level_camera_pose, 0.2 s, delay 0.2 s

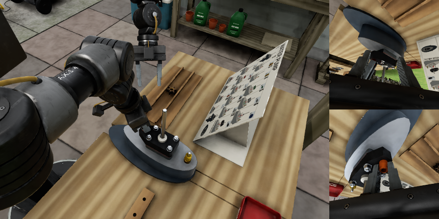R -33 521 358, 29 95 12, -38 0 93, 16. L -27 488 513, 6 78 -63, 100 0 9, 54. Base. Camera 1468, 4 77 63, 100 -5 0
R492630340529595512462500593016 L493622378506578437600500509054 B500500500

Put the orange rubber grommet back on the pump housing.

R492632340529595512462500593000
